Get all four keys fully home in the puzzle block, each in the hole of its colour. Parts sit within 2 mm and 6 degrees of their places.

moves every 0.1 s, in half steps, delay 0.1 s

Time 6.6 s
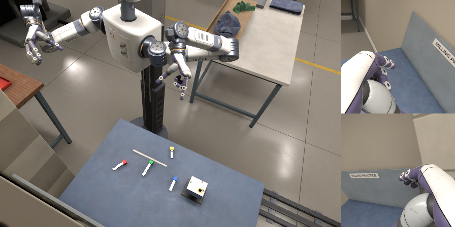C554 R378654441572552455459480411096t515488623i521606624m504606625r487607622l472604602e334703524 L503655394450568447422491562072t515512623i515395624m506456575r490460566l479461559e579660462

hold
hold
hold
hold
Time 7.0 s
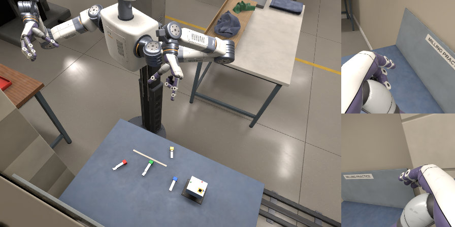C554 R380654440572553455459480411096t515488623i521606624m504606625r487607622l472604602e333703526 L505656393449568447423490562072t515512623i515395624m506456575r490460566l479461559e577660462

hold
hold
hold
hold
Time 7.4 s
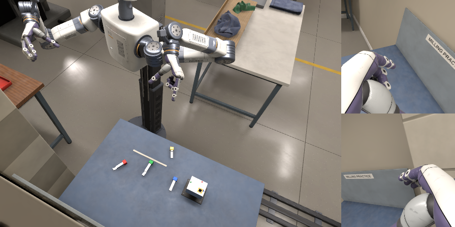C554 R378654441572553455459480411096t515488623i521606624m504606625r487607622l472604602e333703526 L503655394449568447423491563072t515512623i515395624m506456575r490460566l479461559e577660462

hold
hold
hold
hold
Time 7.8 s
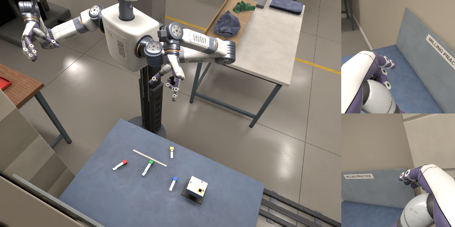C554 R379654440572553455459480411096t515488623i521606624m504606625r487607622l472604602e333703526 L504656393449568447423490563072t515512623i515395624m506456575r490460566l479461559e577660462

hold
hold
hold
hold
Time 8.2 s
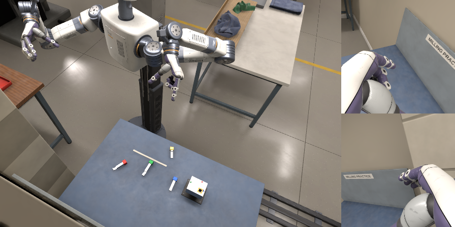C554 R379654440572553455459480411096t515488623i521606624m504606625r487607622l472604602e333703526 L504656393449568447423490563072t515512623i515395624m506456575r490460566l479461559e577660462

hold
hold
hold
hold
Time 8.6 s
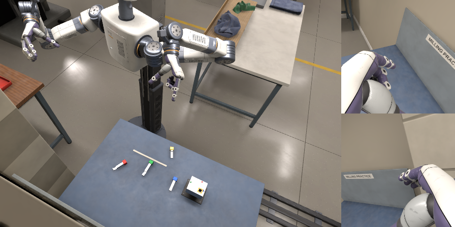C554 R379654440572553455459480411096t515488623i521606624m504606625r487607622l472604602e333703526 L504656393449568447423490563072t515512623i515395624m506456575r490460566l479461559e577660462

hold
hold
hold
hold
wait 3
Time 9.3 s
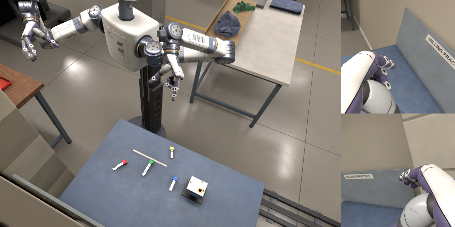C554 R379654440572553455459480411096t515488623i521606624m504606625r487607622l472604602e333703526 L504656393449568447423490563072t515512623i515395624m506456575r490460566l479461559e577660462

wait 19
L489498495507502504500t500490502i500516502
L475494491516506508500t500488502i500517502
L459492486526510512500t500487501i500515501
L451494483531514515500t500490500i500510500
L447496483534516517500t500491500i500504500
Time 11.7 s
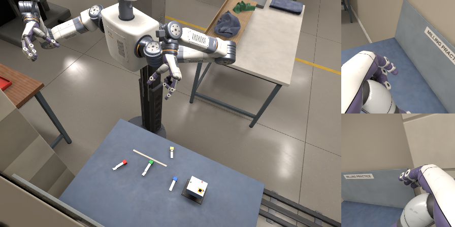C554 R379654441572553455459480411096t515488623i521606624m504606625r487607622l472604602e333703526 L499655392443570458426479564049t515499625i515412626m506456575r490460566l479461559e575655453

L448496486535516520500t500491500i500504500
L449496491536516518500t500493500i501509500m500500499r500500499
L449498494536516518500t500499500i500502500m500500499r499500500
L452498493534516517500t500498499i500503499r499500500
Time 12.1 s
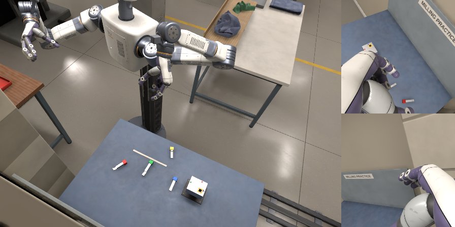C554 R379654440572553455459480411096t515488623i521606624m504606625r487607622l472604602e333703526 L488654391431570482437455563035t515489625i516421626m506456574r490460566l479461559e570652440

L452500493533518519500t500500499i500496500m500500501r500500501
L454500494533518519500i500497500r501500500
L458502495535518520500
L462502497535516520500
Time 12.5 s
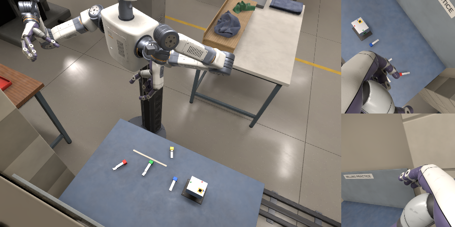C554 R379654440572553455459480411096t515488623i521606624m504606625r487607622l472604602e333703526 L477654391421561509453431555037t515489624i515418626m506456575r490460566l479461559e565654429

L462502497535516520500
L464504496535516520500
L465504495533516519500
L467504496535516520500
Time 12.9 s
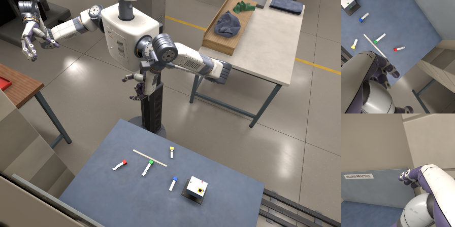C554 R379654440572553455459480411096t515488623i521606624m504606625r487607622l472604602e333703526 L471654391417548528467416543037t515489624i515418626m506456575r490460566l479461559e561658420

L470506495535516520500e482516472
L473508494535516520500e489508484
L475508494535516520500e487508483
L477508495535514520500e487510483
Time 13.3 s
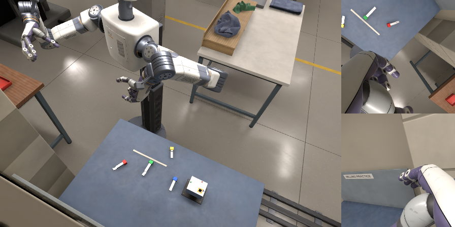C554 R379654440572553455459480411096t515488623i521606624m504606625r487607622l472604602e333703526 L465654390416528546482405525037t515489624i515418626m506456575r490460566l479461559e558661415

L478510493535514520500e490510486
L481512493535514520500e490502489
L481514493535514520500e490510486
L484516492535512520500e490510486
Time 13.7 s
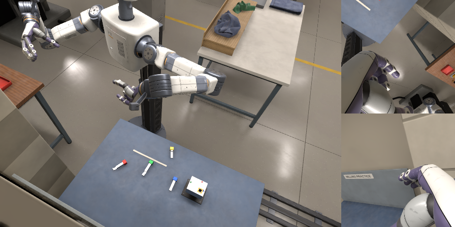C554 R379654440572553455459480411096t515488623i521606624m504606625r487607622l472604602e333703526 L461655390419504558497400502037t515489624i515418626m506456575r490460566l479461559e556662412

L486518491535512520500e490502489
L486520491537512521500e490504489
L488520492537512521500e488514485
L488524492537512521500
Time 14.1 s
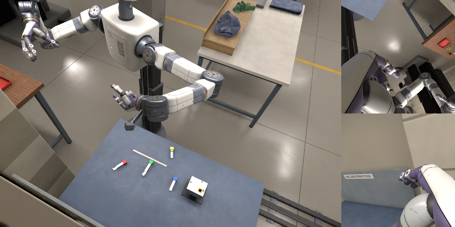C554 R379654440572553455459480411096t515488623i521606624m504606625r487607622l472604602e333703526 L458658389425479562509403478037t515489624i515418626m506456575r490460566l479461559e554664410

L491526492537512521500
L493528493535512520500
L496530495535510520500
L497530498536510518500
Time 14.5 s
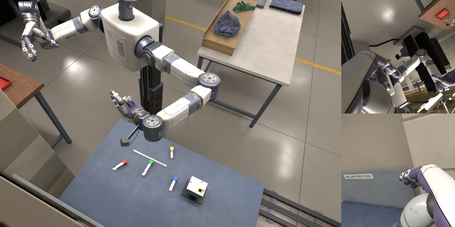C554 R379654440572553455459480411096t515488623i521606624m504606625r487607622l472604602e333703526 L457662387435454560519413454037t515489624i515418626m506456575r490460566l479461559e550663407

L497532498538510519500
L497532498538512519500
L498534499537510521500
L499534502535510520500
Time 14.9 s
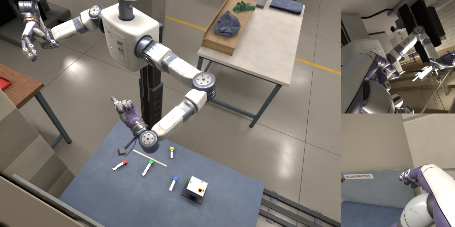C554 R379654440572553455459480411096t515488623i521606624m504606625r487607622l472604602e333703526 L457668386448429548526433430037t515489624i515418626m506456575r490460566l479461559e544660403

L501534503535510520500
L503534507536510518500
L505534508538510519500
L505534508537510521500
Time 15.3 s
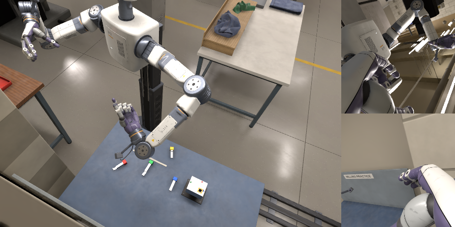C554 R379654440572553455459480411096t515488623i521606624m504606625r487607622l472604602e333703526 L458673386459415534528453416037t515489624i515418626m506456575r490460566l479461559e537661397

L505532508535510520500e466530476
L505524508528508515500e489540488
Le506532499
hold
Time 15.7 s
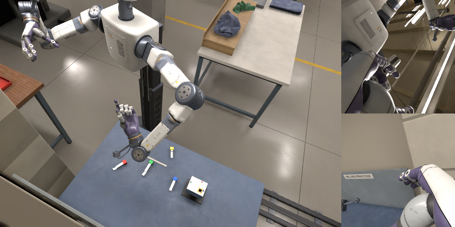C554 R379654440572553455459480411096t515488623i521606624m504606625r487607622l472604602e333703526 L459678387472406516527476407037t515489624i515418626m506456575r490460566l479461559e533667394

hold
hold
hold
hold
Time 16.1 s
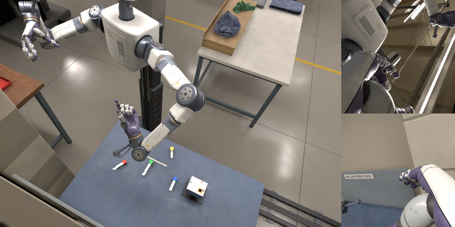C554 R379654440572553455459480411096t515488623i521606624m504606625r487607622l472604602e333703526 L459678387472405516527476407037t515489624i515418626m506456575r490460566l479461559e533667394

hold
L502476497504500493500e517488511
L505452492510498488500e539484525
L513430483523494486500e564498541
